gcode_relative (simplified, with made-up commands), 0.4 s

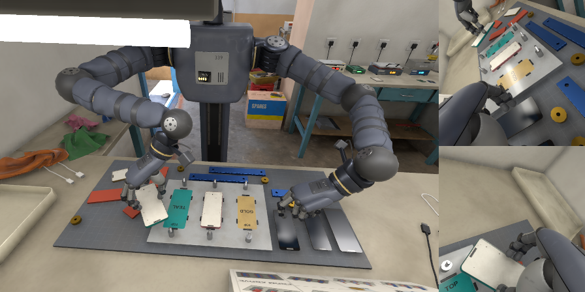R 555 -135 91, 1 0 -100, 53 -85 0, 43, tips 15 18 124, 24 75 125, 6 78 125, -10 42 56, -22 42 51. L 553 266 64, 0 0 -100, 0 100 0, 62, tips 15 -8 124, 23 -85 125, 6 -85 125, -10 -40 66, -22 -39 59. Base. Camera 899 58 533, -80 -2 -60, -4 100 2

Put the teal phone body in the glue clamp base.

T1 G91 G1 X-25.5 Y50.6 Z-17.1 A0.1 B-0.2 C-25.3 S28.7
T2 G91 G1 X6.4 Y89.8 Z-12.4
